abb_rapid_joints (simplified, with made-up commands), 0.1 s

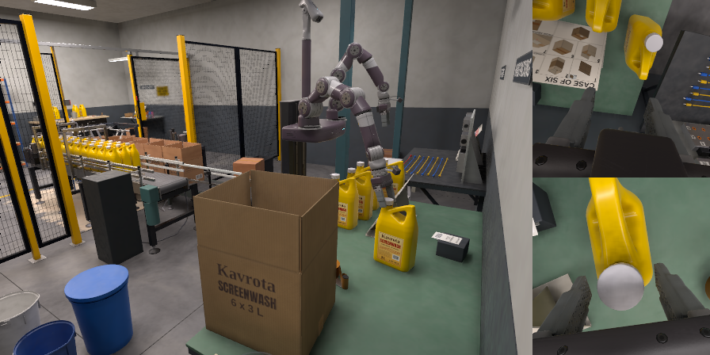R joints 21 49 47 61 39 4 134, 521 -353 287, 33 -8 -94, -23 -97 0, 75. L joints 22 0 21 126 0 25 159, 339 300 546, 14 6 -99, -1 100 6, 60. Torso joints 977. Base. Camera 804 -1724 806, -54 79 -29, 83 55 -3
T_ROB_R: MoveAbsJ [20.8,49.1,46.8,61.1,39.3,4.2,134.0], v10, fine, tool0;
T_ROB_R: g_MoveTo 75.0;
T_ROB_L: MoveAbsJ [21.8,-0.4,21.3,125.8,-0.4,24.7,159.1], v10, fine, tool0;
T_ROB_L: g_MoveTo 60.5;
Set_torso [977.0];
Set_base [0.0,0.0,0.0];

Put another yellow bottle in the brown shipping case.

T_ROB_R: MoveAbsJ [20.9,49.3,46.5,61.3,39.2,4.2,134.1], v20, fine, tool0;
T_ROB_R: g_MoveTo 35.0;
T_ROB_L: MoveAbsJ [21.7,-0.3,21.3,125.7,-0.4,24.7,159.1], v10, fine, tool0;
